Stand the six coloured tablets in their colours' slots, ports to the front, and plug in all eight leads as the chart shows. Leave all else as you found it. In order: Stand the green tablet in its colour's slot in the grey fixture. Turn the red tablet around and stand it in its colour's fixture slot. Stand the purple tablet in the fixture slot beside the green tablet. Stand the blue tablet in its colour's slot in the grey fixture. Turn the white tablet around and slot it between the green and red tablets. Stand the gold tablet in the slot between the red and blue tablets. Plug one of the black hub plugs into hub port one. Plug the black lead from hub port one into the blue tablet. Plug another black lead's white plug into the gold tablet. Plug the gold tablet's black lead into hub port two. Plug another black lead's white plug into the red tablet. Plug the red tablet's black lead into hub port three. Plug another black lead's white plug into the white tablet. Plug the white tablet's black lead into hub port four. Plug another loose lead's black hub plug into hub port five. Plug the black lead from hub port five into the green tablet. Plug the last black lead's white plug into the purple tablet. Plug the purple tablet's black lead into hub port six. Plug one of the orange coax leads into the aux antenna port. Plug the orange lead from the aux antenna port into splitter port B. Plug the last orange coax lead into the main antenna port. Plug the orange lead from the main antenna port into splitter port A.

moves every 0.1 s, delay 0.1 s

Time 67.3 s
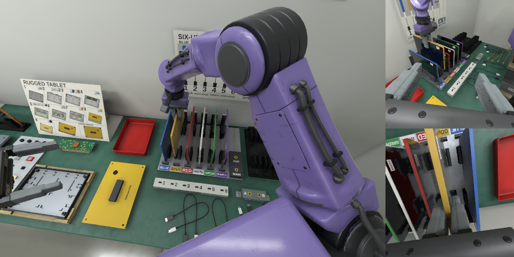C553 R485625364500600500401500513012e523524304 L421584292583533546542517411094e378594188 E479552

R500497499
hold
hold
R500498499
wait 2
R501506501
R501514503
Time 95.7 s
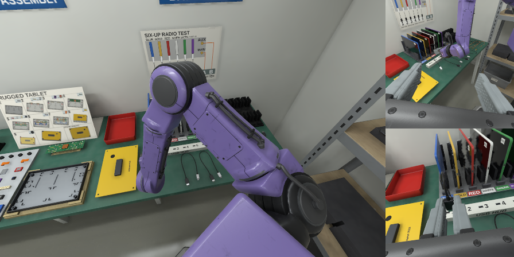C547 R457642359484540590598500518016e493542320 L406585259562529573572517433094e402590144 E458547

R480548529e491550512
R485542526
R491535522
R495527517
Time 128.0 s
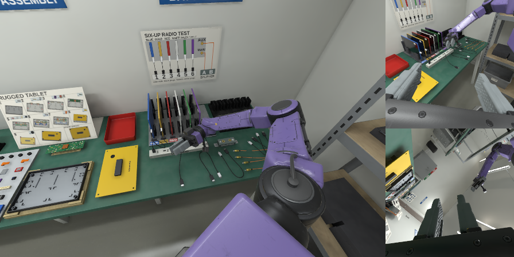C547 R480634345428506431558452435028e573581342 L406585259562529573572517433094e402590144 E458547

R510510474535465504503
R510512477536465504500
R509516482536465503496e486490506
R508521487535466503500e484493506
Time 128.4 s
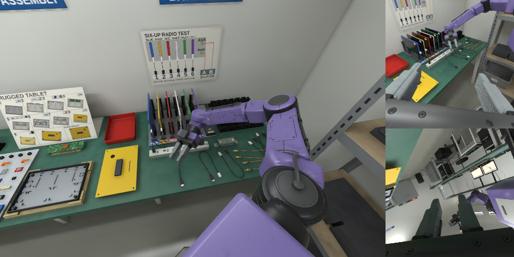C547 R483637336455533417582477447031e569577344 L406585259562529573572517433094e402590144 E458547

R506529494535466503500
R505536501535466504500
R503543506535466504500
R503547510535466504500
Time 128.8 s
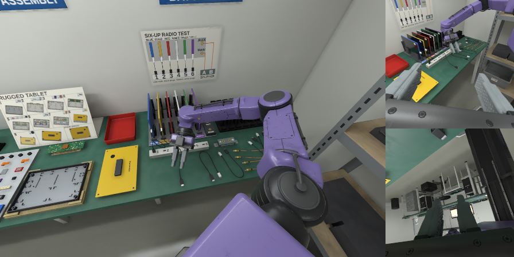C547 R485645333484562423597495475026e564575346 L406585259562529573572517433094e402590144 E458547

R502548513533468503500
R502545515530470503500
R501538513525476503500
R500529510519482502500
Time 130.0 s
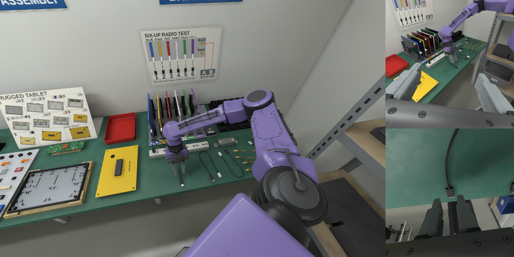C547 R486667339509593464597501526026e554576348 L406585259562529573572517433094e402590144 E458547

R503524492
R503527490
R503526490
R502523491
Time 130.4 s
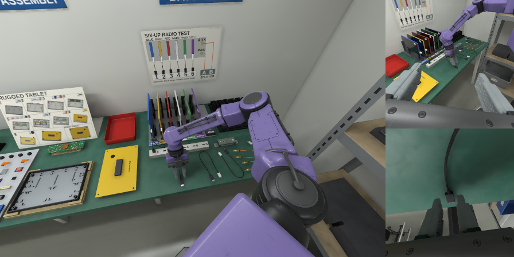C547 R486674337510593464597500526026e552578348 L406585259562529573572517433094e402590144 E458547

R502518492
R501512495
R501507497
hold
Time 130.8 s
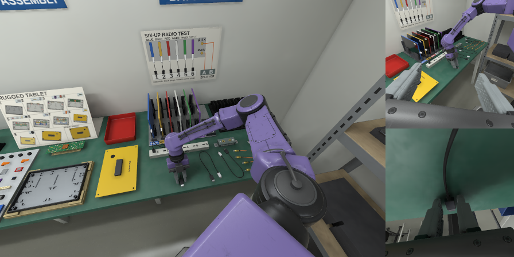C547 R487679334510593464597500526026e550581348 L406585259562529573572517433094e402590144 E458547

hold
R500501499501500500473
hold
hold
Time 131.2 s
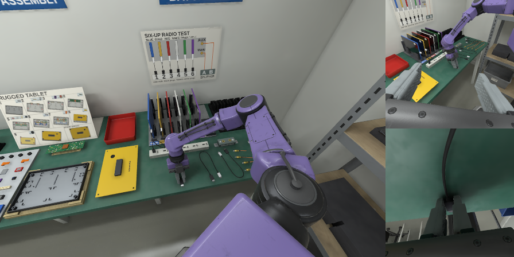C547 R487679334510593464597500526016e550581348 L406585259562529573572517433094e402590144 E458547

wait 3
R501493500e506501499
R500485501501500500500e509497499
R497478507506501502500e510489500
R493475514513501503500e510485500
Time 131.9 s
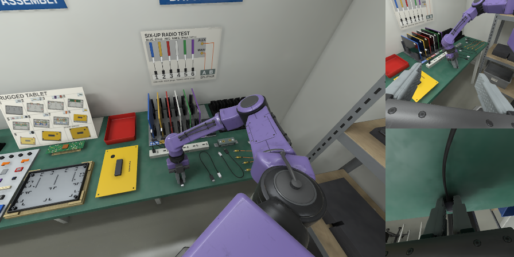C547 R487678334510593465597499526016e552580348 L406585259562529573572517432094e402590144 E458547

R487479523523501505500
R483485529530501506500
R479490533536501508500
R477491535538502509500
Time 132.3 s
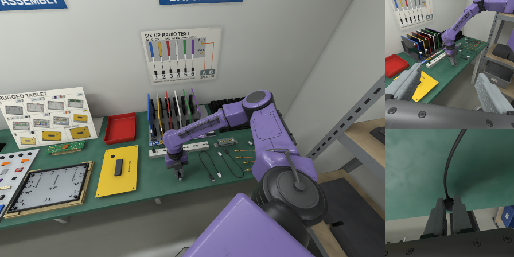C547 R484672340506598483597498525016e554576348 L406585259562529573572517432094e402590144 E458547

R476490536539502510500e487494501
R475489536540502510500e484498502 Le500501500
R475488536540501510500e481501502
R476486536540501509500e475505501
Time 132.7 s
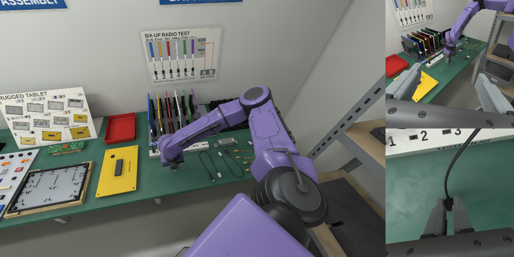C547 R477669351498597522597497522016e551574349 L406585259562529573572517433094e402590144 E458547

R477485536540501509500e473507501
R478484536540502509500e471511500
R478484534540502510500e467517498
R478485532540501510500
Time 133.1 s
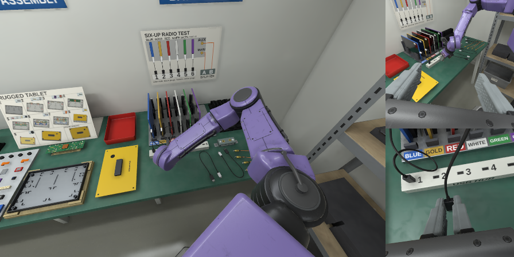C547 R470664363490576564598497519016e541576349 L406585259562529573572517433094e402590144 E458547

R479490530537501509500
R482495528532500507500
R487505523522500505500
R493512518513500503500
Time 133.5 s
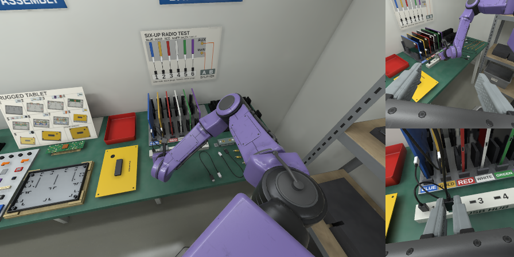C547 R464661372485549586598499517016e533581348 L406585259562529573572517433094e402590144 E458547

R497512511
hold
R500504502501500500500
hold
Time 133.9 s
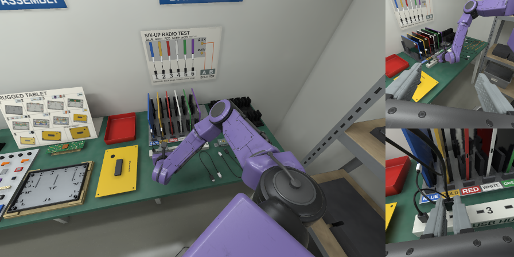C547 R462664376484539591599500517016e528585347 L406585259562529573572517433094e402590144 E458547

hold
hold
hold
R500501499
R500503498
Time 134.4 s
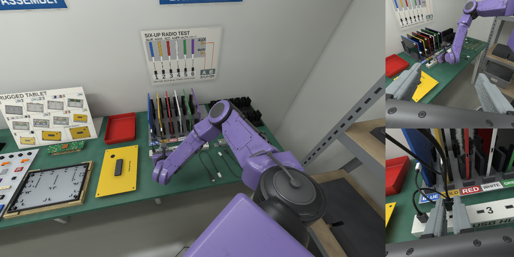C547 R462665376484539591599500517016e528585347 L406585259562529573572517433094e402590144 E458547

R500505497499500500500
R499507497
R499507498
R500507499
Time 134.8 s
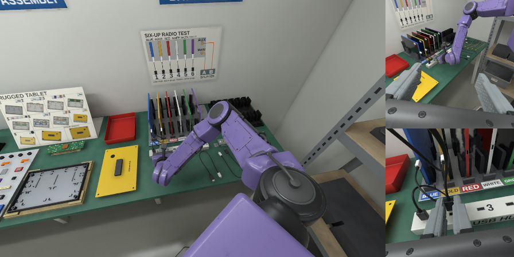C547 R462666375484539591599500517016e527586346 L406585259562529573572517433094e402590144 E458547

R500506500e501505499
R500507500
R500507500
R500507500
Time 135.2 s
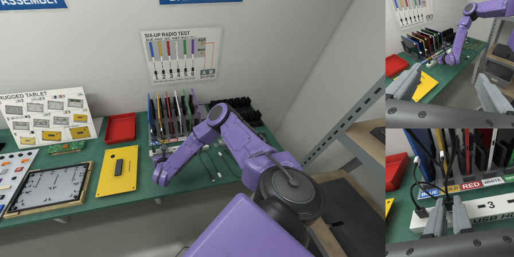C547 R462668375484539591599500517016e527588346 L406585259562529573572517433094e402590144 E458547

R500509500
R500511500498500499500
R499511500
R499511500
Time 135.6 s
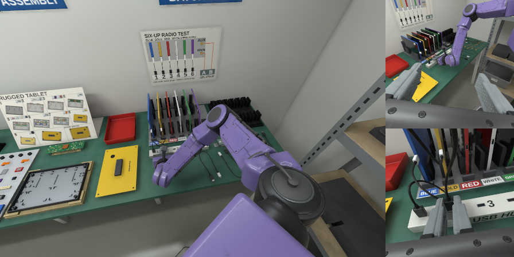C547 R462669376485538591599499517016e526589346 L406585259562529573572517433094e402591144 E458547

R499511500
hold
R499501501499500500500
hold
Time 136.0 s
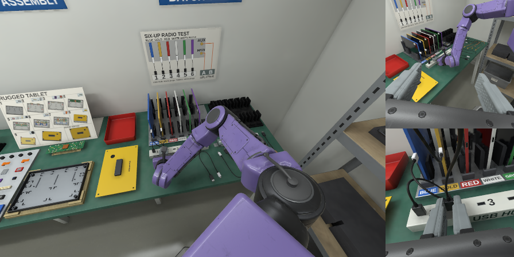C547 R462670376485537591599499517016e525590346 L406585259562529573572518433094e401591144 E458547

hold
hold
hold
R499501500
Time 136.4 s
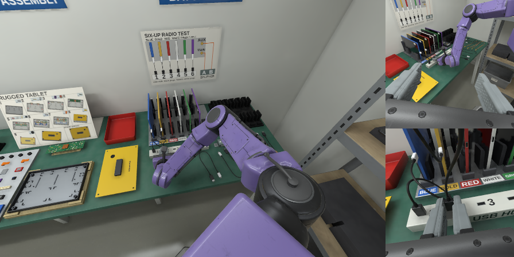C547 R462670376485538591599499516016e525589345 L406585259562529573572517433094e402590144 E458547

R500500500500500500500
hold
hold
hold
R499500500500500500515
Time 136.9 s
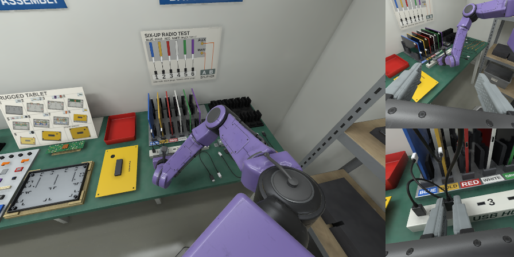C547 R462670375485538591599499516016e526589345 L406585259562529573572517433094e402590144 E458547

R499500500500500500511
hold
hold
hold
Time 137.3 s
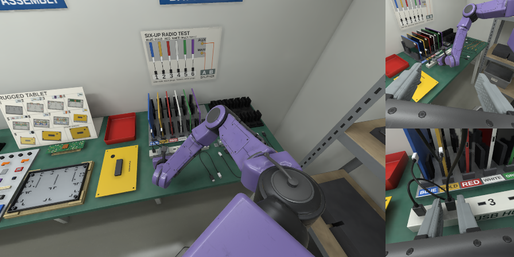C547 R462670375485538591599499516027e525589345 L406585259562529573572517433094e402590144 E458547

hold
R503497490499499500500
R505493479498499500500
R509488466497499500500
R512484460495500499500e513496504
